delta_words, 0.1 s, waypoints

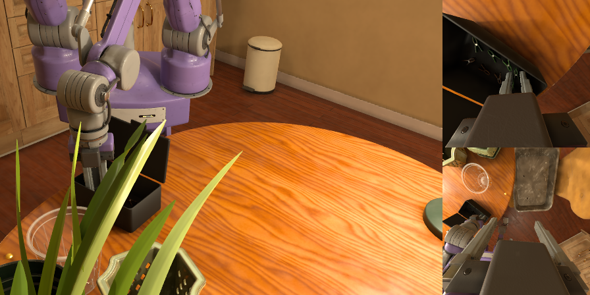R -395 241 553, 0 100 0, -99 0 -13, 80. L -208 580 709, 3 100 5, -99 4 -17, 16. Camera 600, 5 53 85, 100 -9 0

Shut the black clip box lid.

L left 1 up 7
